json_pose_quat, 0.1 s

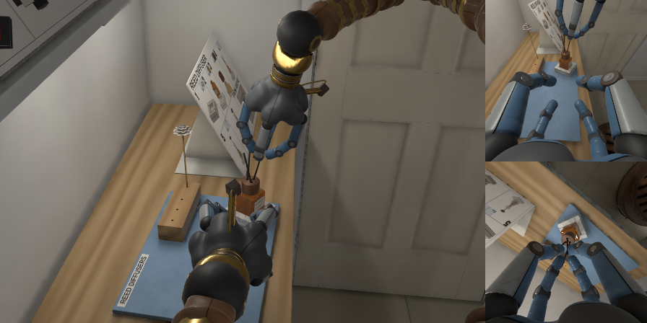R 541 -318 209, 24 -10 -97, -4 99 -11, 17, tips 0 -18 179, 18 0 179, 0 18 179, -18 0 179. L 503 -59 186, 21 -89 -41, -62 -44 65, 60, tips 0 40 179, 40 0 179, 0 -40 179, -40 0 179. Camera 269 619 787, 27 -80 -53, -94 -33 2
{"right": {"position": [0.541, -0.318, 0.209], "rotation": [0.119, -0.028, 0.991, -0.051], "gripper": 0.017, "thumb": [0.000, -0.018, 0.179], "index": [0.018, 0.000, 0.179], "middle": [0.000, 0.018, 0.179], "ring": [-0.018, 0.000, 0.179]}, "left": {"position": [0.503, -0.059, 0.186], "rotation": [0.475, 0.807, -0.231, 0.264], "gripper": 0.060, "thumb": [0.000, 0.040, 0.179], "index": [0.040, 0.000, 0.179], "middle": [0.000, -0.040, 0.179], "ring": [-0.040, 0.000, 0.179]}}

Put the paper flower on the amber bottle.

{"right": {"position": [0.540, -0.317, 0.222], "rotation": [0.118, -0.029, 0.991, -0.051], "gripper": 0.018, "index": [0.019, 0.000, 0.179], "middle": [0.000, 0.019, 0.179], "ring": [-0.019, 0.000, 0.179]}, "left": {"index": [0.039, 0.000, 0.179], "middle": [-0.001, -0.040, 0.179]}}
